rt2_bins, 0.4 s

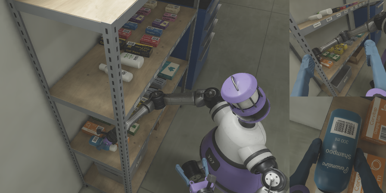R 696 -372 100, 49 -34 -80, -64 -77 -6, 62. L 389 111 479, -9 -99 -7, -100 9 -1, 100. Camera 737 514 1404, -23 -65 -72, -94 34 0

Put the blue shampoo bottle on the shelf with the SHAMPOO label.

0 79 138 156 124 137 121 120 128 128 128 128 128 128 0
